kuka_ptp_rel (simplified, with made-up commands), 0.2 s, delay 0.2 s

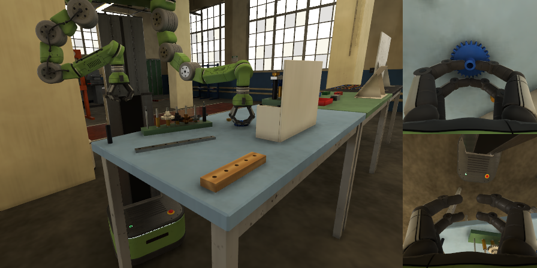R joints -75 -58 36 138 115 154 93, 111 -84 982, 0 0 -100, -12 99 0, 22, tips 18 -19 131, 18 19 130, -18 19 130, -18 -19 130. L joints 23 11 30 55 141 118 -6, 520 383 868, 0 0 -100, 55 84 0, 12, tips 18 14 130, 18 -14 130, -18 -6 130, -18 6 130. Torso joints 807. Base. Camera 1320 -308 1118, -83 48 -27, 51 86 -3

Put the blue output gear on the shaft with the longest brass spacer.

L: PTP_REL {A1 0.01, A2 -0.25, A3 0.60, A4 0.22, A5 -0.49, A6 0.87, A7 -0.50}
L: GRIP(0.0)
